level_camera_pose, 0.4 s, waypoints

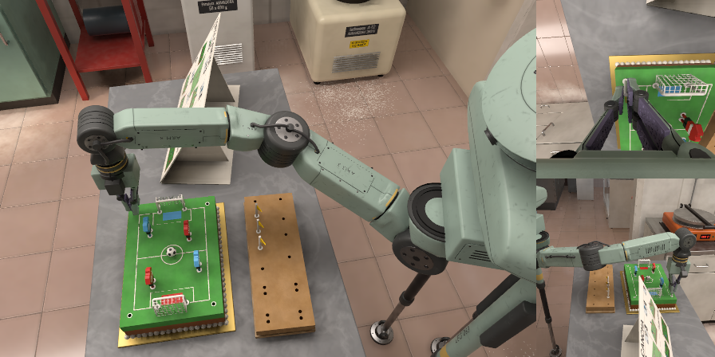R -323 796 546, -1 100 0, 99 1 11, 4. Base. Camera 907, 0 79 62, 100 0 0
R419699387499600500599501511004 B500500500

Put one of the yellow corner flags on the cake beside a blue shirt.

R419699387500600500599500511018
